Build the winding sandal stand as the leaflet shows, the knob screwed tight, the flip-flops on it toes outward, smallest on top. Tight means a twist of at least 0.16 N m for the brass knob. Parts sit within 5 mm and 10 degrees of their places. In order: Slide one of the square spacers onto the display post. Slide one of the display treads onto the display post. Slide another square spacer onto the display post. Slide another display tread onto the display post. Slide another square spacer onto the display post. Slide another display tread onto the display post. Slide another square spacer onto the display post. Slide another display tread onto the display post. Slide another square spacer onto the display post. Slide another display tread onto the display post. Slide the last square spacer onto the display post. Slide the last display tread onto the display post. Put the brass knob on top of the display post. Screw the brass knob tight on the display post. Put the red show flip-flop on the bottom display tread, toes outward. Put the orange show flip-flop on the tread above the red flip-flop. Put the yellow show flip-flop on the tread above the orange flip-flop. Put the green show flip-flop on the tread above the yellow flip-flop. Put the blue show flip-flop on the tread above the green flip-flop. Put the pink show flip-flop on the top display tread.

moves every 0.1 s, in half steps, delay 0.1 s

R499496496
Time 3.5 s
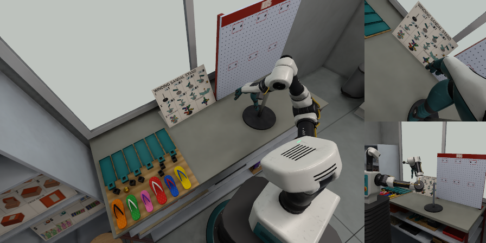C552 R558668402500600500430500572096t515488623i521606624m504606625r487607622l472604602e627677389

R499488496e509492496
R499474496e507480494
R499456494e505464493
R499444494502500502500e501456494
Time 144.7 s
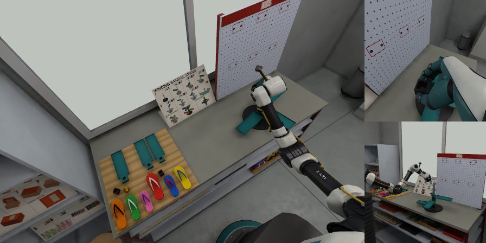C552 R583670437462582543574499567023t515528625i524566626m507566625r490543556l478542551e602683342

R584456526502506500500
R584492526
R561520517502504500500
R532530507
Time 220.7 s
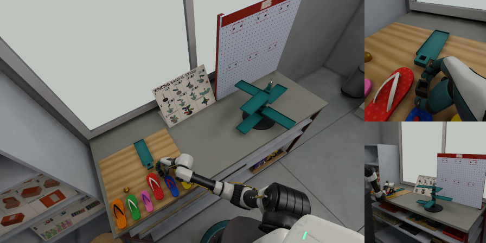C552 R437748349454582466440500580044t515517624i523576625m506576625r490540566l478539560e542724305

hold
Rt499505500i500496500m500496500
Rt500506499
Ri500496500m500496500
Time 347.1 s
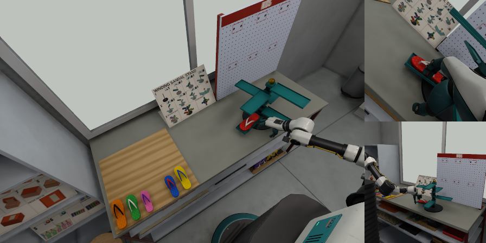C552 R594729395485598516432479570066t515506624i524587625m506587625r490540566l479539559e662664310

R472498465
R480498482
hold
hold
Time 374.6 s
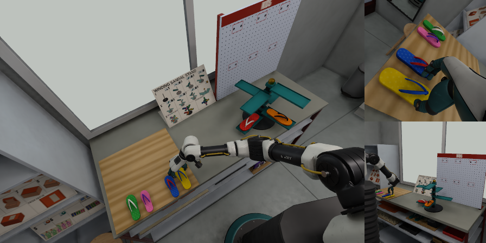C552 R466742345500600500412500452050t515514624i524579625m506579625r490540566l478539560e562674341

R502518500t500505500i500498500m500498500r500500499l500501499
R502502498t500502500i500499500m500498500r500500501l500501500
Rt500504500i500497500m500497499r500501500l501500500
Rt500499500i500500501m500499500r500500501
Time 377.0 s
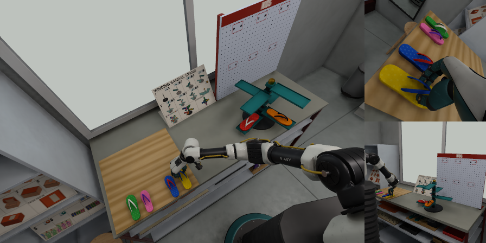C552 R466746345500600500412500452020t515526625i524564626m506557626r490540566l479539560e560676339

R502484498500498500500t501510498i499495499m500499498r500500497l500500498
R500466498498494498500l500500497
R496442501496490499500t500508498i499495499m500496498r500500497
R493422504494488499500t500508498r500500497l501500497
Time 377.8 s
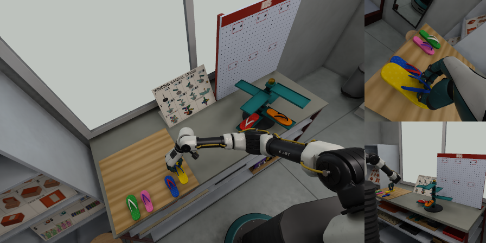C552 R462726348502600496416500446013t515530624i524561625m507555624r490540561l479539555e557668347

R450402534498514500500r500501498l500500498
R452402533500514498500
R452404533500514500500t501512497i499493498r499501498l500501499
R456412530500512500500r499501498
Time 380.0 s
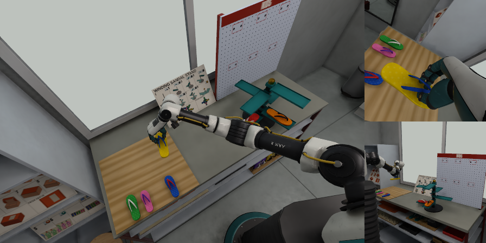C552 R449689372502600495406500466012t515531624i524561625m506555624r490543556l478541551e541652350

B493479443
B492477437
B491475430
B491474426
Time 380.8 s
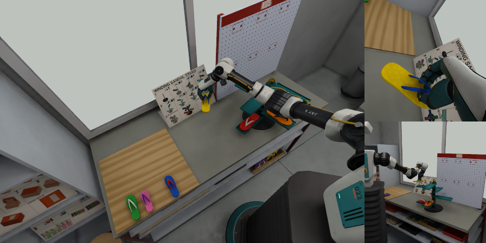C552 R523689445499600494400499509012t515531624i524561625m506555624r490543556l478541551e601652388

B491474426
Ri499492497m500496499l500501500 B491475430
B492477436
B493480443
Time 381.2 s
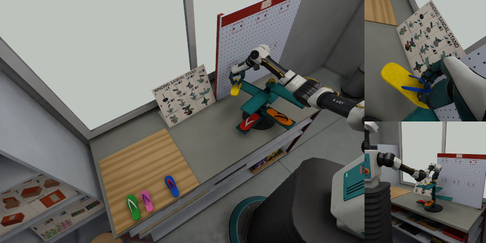C552 R566689467498600494404499529012t515531624i524561625m506555625r490543556l478541551e626652394

B494482450
B495485459
B497489468
B498493479
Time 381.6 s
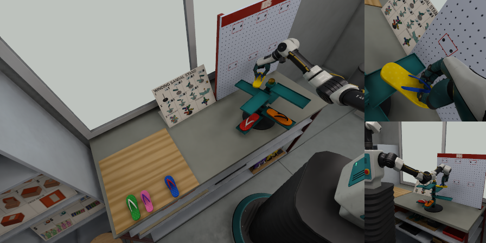C552 R605689477497600495410499544012t515531624i524561625m506555625r490543556l478542551e653652395

B499496489
hold
hold
hold
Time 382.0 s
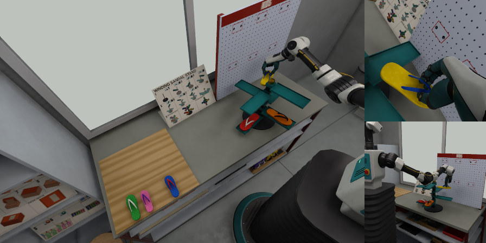C552 R611689478497600495412499547012t515531624i524561625m506555625r490543556l478542551e656652395

hold
hold
R524506497502510500500
R546516496503522497500
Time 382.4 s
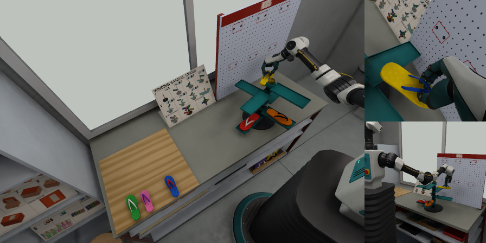C552 R611689478497600495412499547012t515531624i524561625m506555625r490543556l478542551e656652395

R569524487505530497500
R575526477505534497500
R561526462504530499500
R536520449502522502500
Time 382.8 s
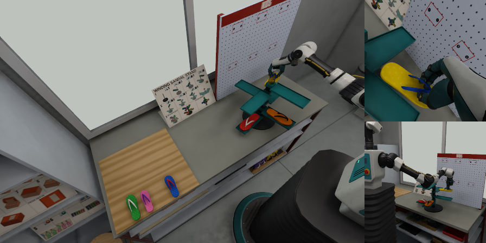C552 R625695476499600499425500566012t515531624i524561625m506555625r490543556l478542551e681652388

R517526449499514504500
R506544462497508503500
R501554479
R498546490498502500500
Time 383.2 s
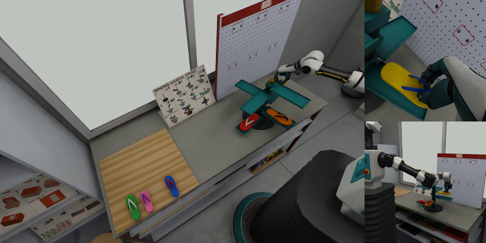C552 R629701468497600499431498572012t515531624i524561625m506555625r490543556l478542551e691648384

R497530497
R498512498
hold
hold
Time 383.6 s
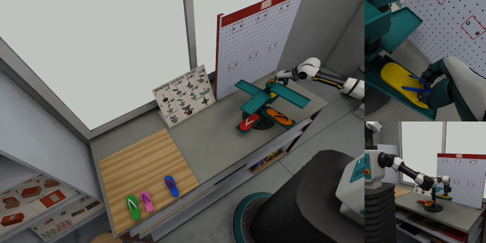C552 R628709467496600498431499573012t515531624i524561625m506555625r490543556l478542551e689654382

hold
hold
R502496498
R502496500
hold
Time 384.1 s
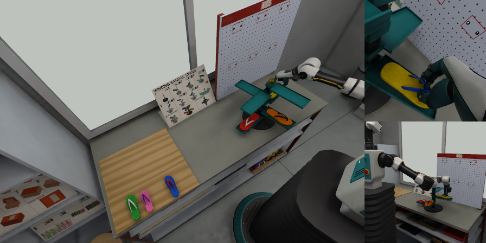C552 R629709467497600499431499573012t515531624i524561625m506555625r490543556l478542551e689654382

hold
hold
R497500497500500498500
R495506495499500496500
R495510497
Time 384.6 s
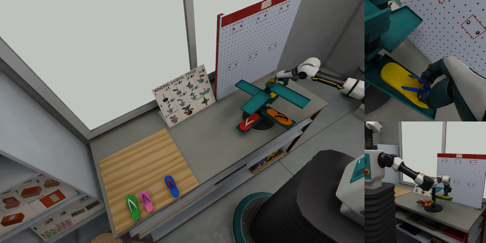C552 R629710467498600498432500573012t515531624i524561625m506555625r490543556l478542551e688655382

R497512497
R500506498
hold
hold
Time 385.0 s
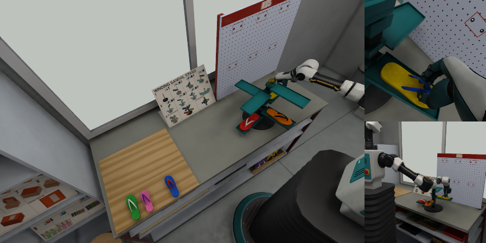C552 R628712467498600498431500573012t515531624i524561625m506555625r490543556l478542551e687657381

hold
Rt501507498i499496499m500498499
Rt501500500i500499500m500499500
Rt500498500i500502500m500502500
Rt500496500i500504500m500505500
Rt500490500i500511500m500516500r500499502l500499501
Rt500476499i501522500m500529499r500497503l501498505
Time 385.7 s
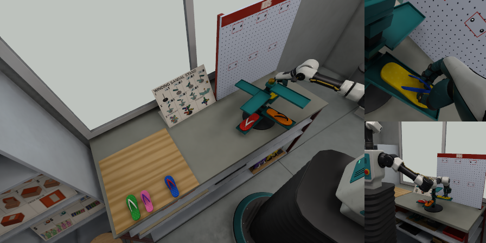C552 R629712467498600498431500573018t515528624i524564625m506558625r490543556l478542551e687657381

Rt500477500i500521500m500525500r500498506l500499503
Rt500488500i500512500r500499504l501499505
Rt500499500m500504501r500500503l501499504
Rr500500502
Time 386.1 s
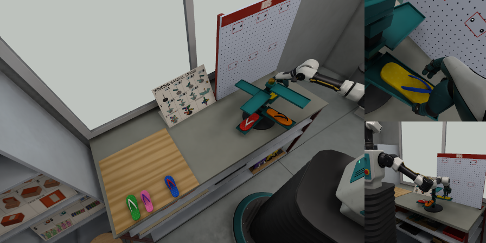C552 R629712467498600498431500573065t515506624i524585625m507586625r490540562l478540556e687657381

Rr500500502l500499502
Rr500500502
Rr500500502l500500501
Rr500500502
hold
R498486498
R498466498
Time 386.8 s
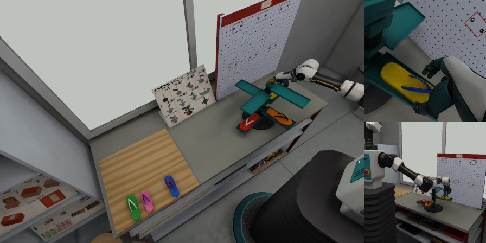C552 R629712467498600498431500573062t515508624i524585625m507586626r490540566l479539559e687656381

R498444498500498500500
R496430499500496500500
R486426501495490505500
R475438506488482511500
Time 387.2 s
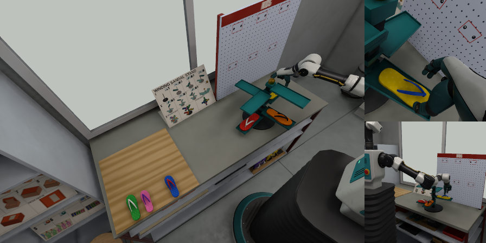C552 R628702467498600498431500572062t515508624i524585625m507586626r490540566l479539559e690650384

R471450509486478511500
R473464506488480509500
R482476502493488506500
hold
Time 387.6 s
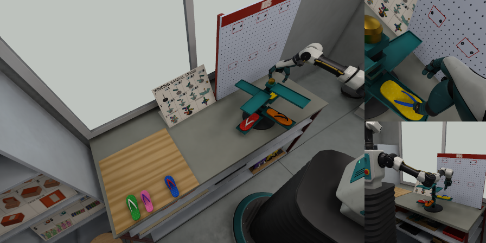C552 R623692469492599489421501562062t515508624i524585625m507586626r490540566l479539559e683649389

R499494496
R501496496500500500500
hold
hold
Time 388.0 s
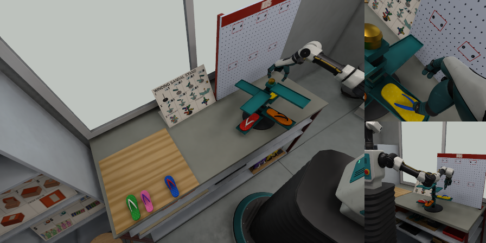C552 R622691469491599487420500560062t515508624i524585625m507586626r490540566l479539559e681649390

B500500502
B502502507
B505504515
B507505524
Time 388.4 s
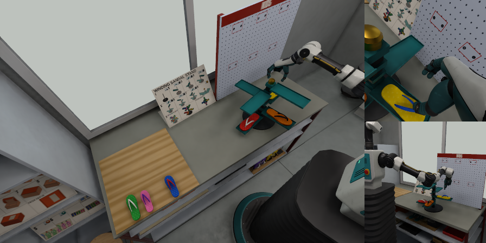C552 R620691469491599487419500559062t515508624i524585625m507586626r490540566l479539559e680649390

B509507532
B511509539
B513510546
B515511553
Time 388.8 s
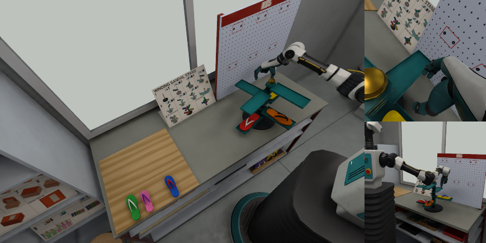C552 R594691468493599486413500550062t515508624i524585625m507586626r490540566l479539559e659649397

B517513560
B518515566
R497496497 B520516570
B521517573
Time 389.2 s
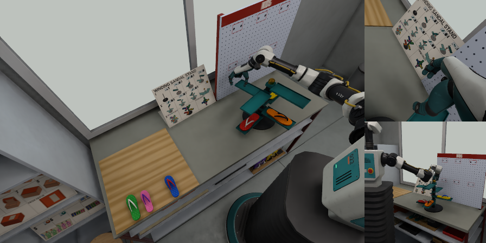C552 R551691460495599485406500533062t515508624i524585625m507586626r490540566l479539559e627649403

B521518577
B522519580
B523519582
B522519581
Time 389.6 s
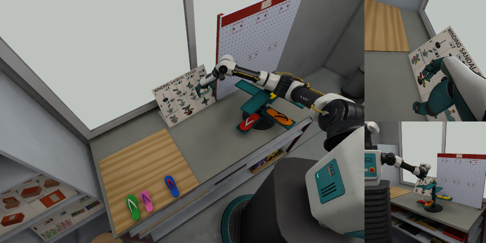C552 R506691442499599484401501512062t515508624i524585625m507586626r490540566l479539559e596649402

B522519582
B522519582
B522519580
B522518577
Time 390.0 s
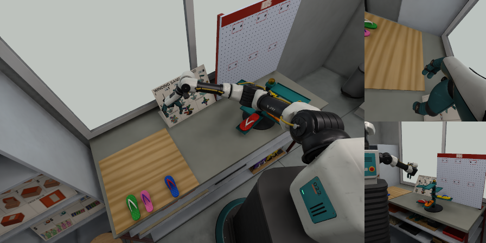C552 R458691408503599485401501488062t515508624i524585625m507586626r490540566l479539559e556649392

B521517573
B519516569
B517515564
B516513559
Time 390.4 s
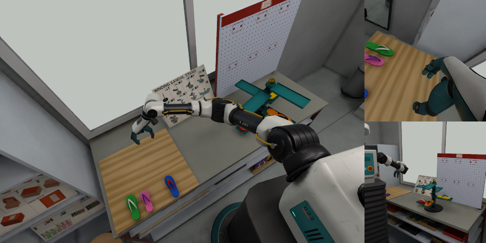C552 R420691363507599486407501463062t515508624i524585625m507586626r490540566l479539559e516649370

B515511552
B513510546
B511509539
B509507532
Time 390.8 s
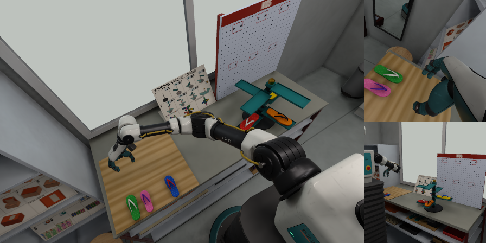C552 R403691332509599487414501449062t515508624i524585625m507586626r490540566l479539559e497649354

B507505524
B504503514
B501501506
hold
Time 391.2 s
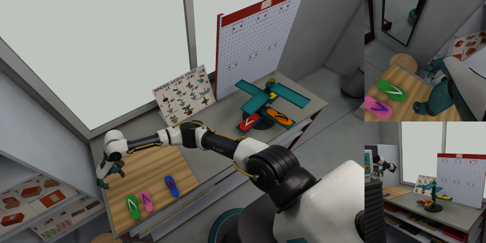C552 R397691319509599488417501444062t515508624i524585625m507586626r490540566l479539559e492649349

hold
hold
hold
R502516489502502502500
